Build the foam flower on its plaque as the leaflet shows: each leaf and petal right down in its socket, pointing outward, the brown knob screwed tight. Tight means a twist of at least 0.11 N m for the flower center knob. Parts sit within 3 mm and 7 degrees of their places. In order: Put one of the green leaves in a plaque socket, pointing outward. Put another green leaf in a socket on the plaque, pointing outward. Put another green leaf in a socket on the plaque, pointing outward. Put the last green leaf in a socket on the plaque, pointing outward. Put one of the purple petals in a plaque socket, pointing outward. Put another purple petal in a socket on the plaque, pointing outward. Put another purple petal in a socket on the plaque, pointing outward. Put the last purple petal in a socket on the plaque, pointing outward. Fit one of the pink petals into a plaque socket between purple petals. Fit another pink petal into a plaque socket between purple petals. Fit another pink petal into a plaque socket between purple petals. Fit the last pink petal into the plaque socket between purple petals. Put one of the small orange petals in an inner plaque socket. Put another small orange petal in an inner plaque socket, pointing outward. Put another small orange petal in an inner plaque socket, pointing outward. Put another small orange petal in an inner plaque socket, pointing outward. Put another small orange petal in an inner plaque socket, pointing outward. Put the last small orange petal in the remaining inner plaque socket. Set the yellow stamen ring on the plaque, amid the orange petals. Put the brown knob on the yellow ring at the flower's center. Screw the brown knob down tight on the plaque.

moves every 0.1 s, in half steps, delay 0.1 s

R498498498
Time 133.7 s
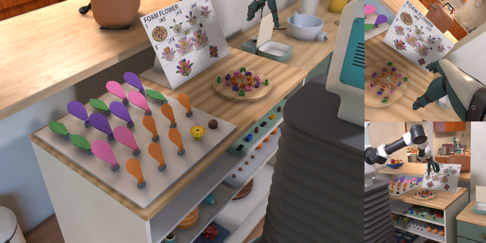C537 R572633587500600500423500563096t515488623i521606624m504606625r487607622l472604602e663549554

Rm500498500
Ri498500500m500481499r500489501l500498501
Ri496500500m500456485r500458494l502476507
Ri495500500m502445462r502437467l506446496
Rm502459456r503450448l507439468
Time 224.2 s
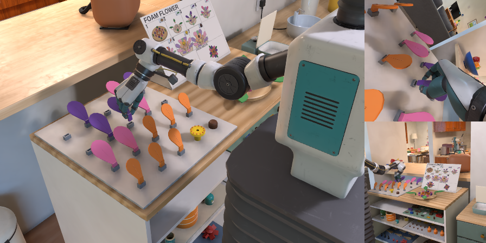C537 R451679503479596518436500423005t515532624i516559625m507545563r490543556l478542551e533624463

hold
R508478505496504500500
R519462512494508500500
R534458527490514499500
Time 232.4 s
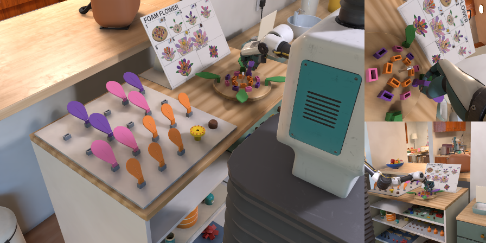C537 R564679584512593536416491553005t516533624i516559625m507545562r490543556l478542551e618633485

R489502491514498477500
R491500491514500479500
R493498493509500485500
hold
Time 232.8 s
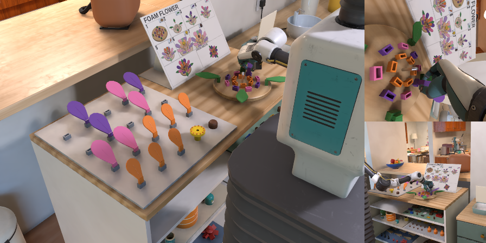C537 R563680583524586544414498551005t516533624i516559625m507545562r490543556l478542551e614638482

hold
hold
hold
hold
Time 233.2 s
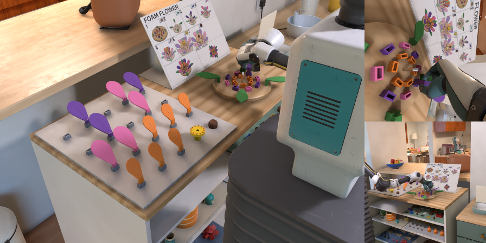C537 R563680583527585546414499551005t516533624i516559625m507545562r490543556l478542551e612639482

hold
R500498498
R500500498
hold
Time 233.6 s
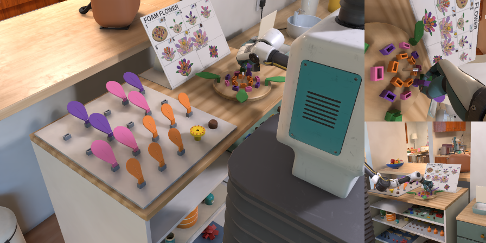C537 R563680583527585546414499551005t516533624i516559625m507545562r490543556l478542551e612639482

hold
hold
R500500498496500506500
R502504500493500511500
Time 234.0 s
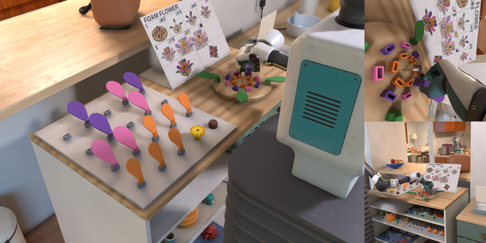C537 R563681583527585546414499551005t516533624i516559625m507545562r490543556l478542551e612639482

R504506500493500509500
R502506500
R498506498
R498504498
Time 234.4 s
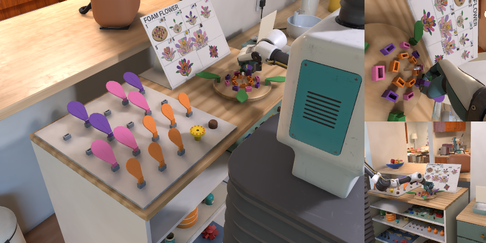C537 R563683584522588542414497552005t516533624i516559625m507545562r490543556l478542551e613638483

hold
Rt500509497i501491497
Rt501511497i502489496
R498500498t501512496i502487495
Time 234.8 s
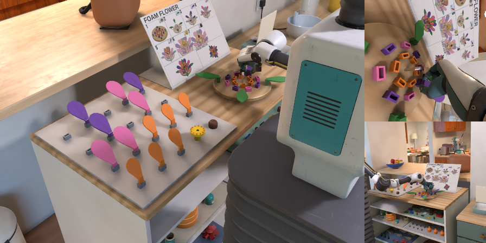C537 R563683584522588542414497552005t515533624i516559625m507545562r490543556l478542551e613638482

Rt502514496i503486495
Rt502516495i502485494
Rt502517494i502484494
Rt501509497i501492497
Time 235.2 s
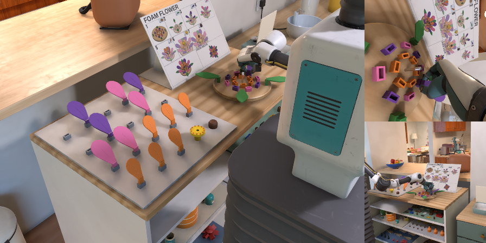C537 R563683584522588542414497552004t515533624i516558625m507545562r490543556l478542551e613638482

Rt500499500i501500500
Rt500498500i500502500
Rt500496500i500504500
Rt500494500i499507500m500500502r500499502l500499501
R500498498t501493500i499509500m500497504r500497503l501497503
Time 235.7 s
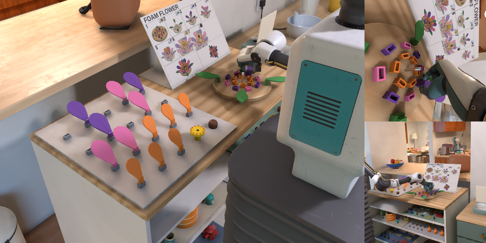C537 R563683583522588542414497552008t514530624i516561625m507545562r490543556l478542551e612638482

Ri499506500m500499507r500498506l501498505
Rt501499500i500502500m500500506r500499504l500499503
R499486494m499500506l500500502
R497474488m499500505r500500502l500500502
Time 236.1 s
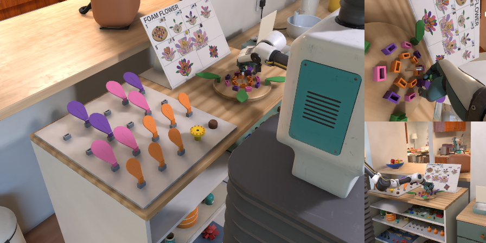C537 R563684584522588542414497552018t515524624i515569625m507543569r490540561l479539555e613638482

R492458481m500500502
R486444475m500501502r500500502
R478430472498498500500r500500502l501500502
R468418473496494498500r500500502
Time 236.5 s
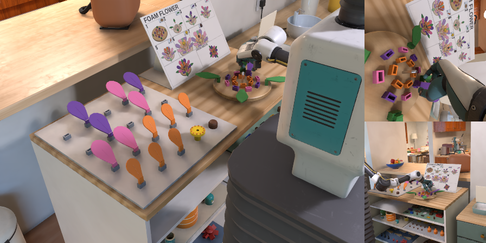C537 R561677581522588542414497552016t515525624i515569625m506543573r490540563l478539557e616637482

R457420484493486493500r500500502
R448434502485474491500l500500501
R445456511481466490500r500500501
R453474516483464493500
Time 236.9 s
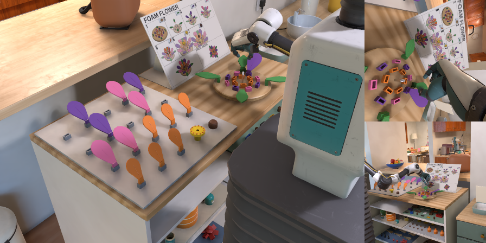C537 R554663578522589540410503543017t515525624i516569625m506544574r490540565l479539559e612634487

R463486515486468495500
R475490512490474497500
R483494507494482500500
hold
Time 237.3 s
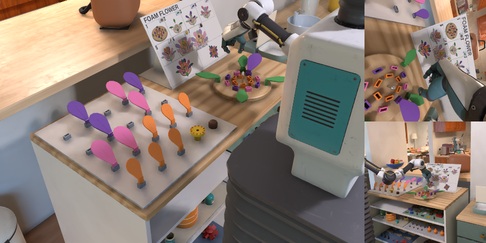C537 R545660581517592535403510521017t515525624i516569625m506544574r490540566l479539559e599630494

R498496498
R500496496500500500500
hold
hold
B500499506
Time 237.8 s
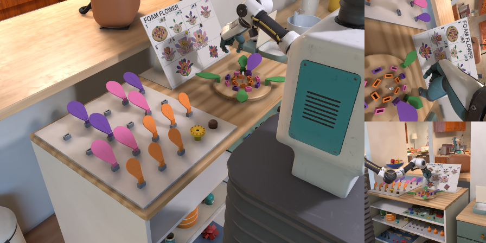C537 R545660581516593534402510517017t515525624i516569625m506544574r490540566l479539559e597629495

B499498516
B499497528
B499496539
B498494550
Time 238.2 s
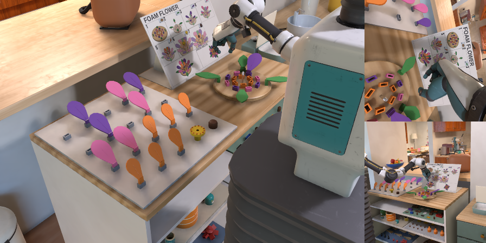C537 R534660580514593535401510512017t515525624i516569625m506544574r490540566l479539559e593629496

B497493558
B498493565
B498492571
B497491576
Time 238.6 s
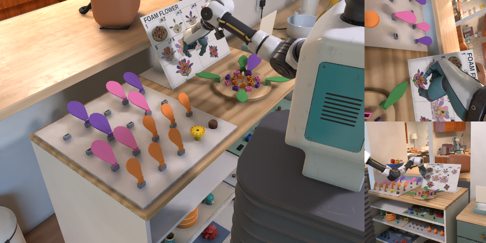C537 R508660575508593537401510496017t515525624i516569625m506544574r490540566l479539559e578629501

B497491578
B498491580
B498491579
B497492575
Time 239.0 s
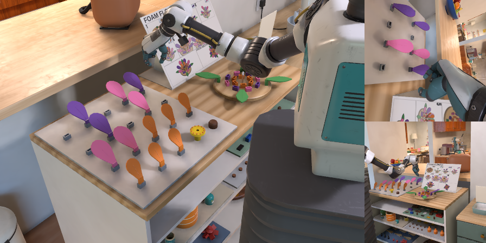C537 R466660556498593538405510471017t515525624i516569625m506544574r490540566l479539559e555629503

B497492570
B498493564
B498494556
B498495545
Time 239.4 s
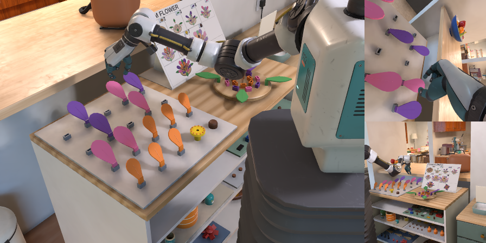C537 R440659536492593537412510454017t515525624i516569625m506544574r490540566l479539559e535629500

B499496536
B499497524
B499499512
hold
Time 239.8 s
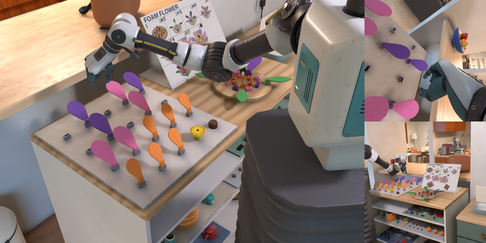C537 R426660522488593536418511444017t515525624i516569625m506544574r490540566l479539559e525629497

hold
hold
hold
R491492483496494500500
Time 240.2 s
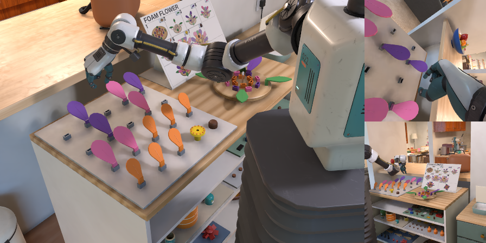C537 R426660522487593536418510444017t515525624i516569625m506544574r490540566l479539559e525629497

R483488468494486501500
R470486453490480501500
R464490447490476501500
R459506442488474503500
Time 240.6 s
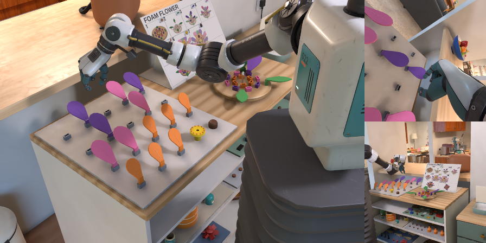C537 R423659517484594531423508437017t515525624i516569625m506544574r490540566l479539559e521628494

R462528445486474503500
R473548458488478501500
R484558475494486501500
R495560488
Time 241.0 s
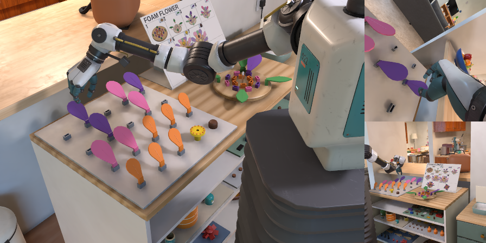C537 R414666506479596518435501424017t515525624i516569625m506544574r490540566l479539559e512624487

R500552494500498500500
R504538496
R502528496
R502514496
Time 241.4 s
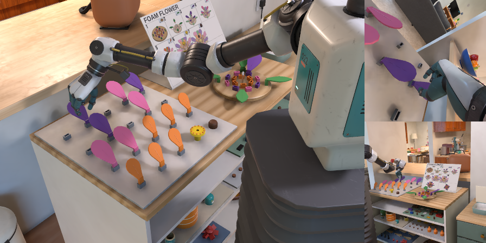C537 R414676505479596518437500422017t515525624i516569625m506544574r490540566l479539559e509624484

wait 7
R502494498
hold
hold
hold
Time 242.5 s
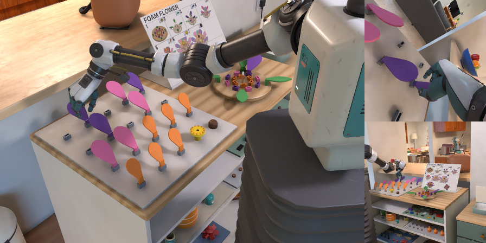C537 R413677504479596518437500423017t515525624i516569625m506544574r490540566l479539559e509624483

R504504498
R504512500498500500500
R502520498
R502522498
R504522496
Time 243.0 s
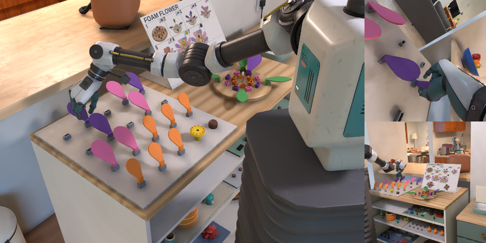C537 R413680505479596517437500423017t515525624i516569625m506544574r490540566l479539559e508623483

R504516496
R502508496
R504504496
R502498498
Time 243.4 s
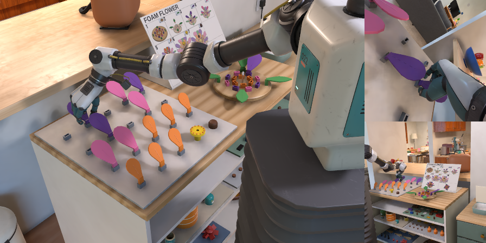C537 R414685505479596517437500423017t515525624i516569625m506544574r490540566l479539559e507622482

hold
hold
hold
Rt500503500i500497500
hold
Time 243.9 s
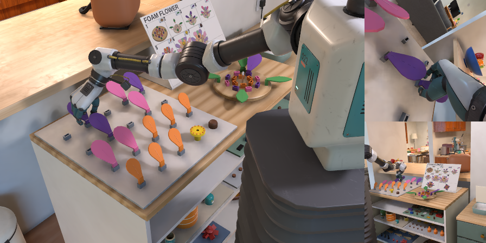C537 R413685505479596517437500423017t515525624i516569625m506544574r490540566l479539559e506622482

Ri500497500
Rt500503500i500497500
Ri500497500
Ri500496500
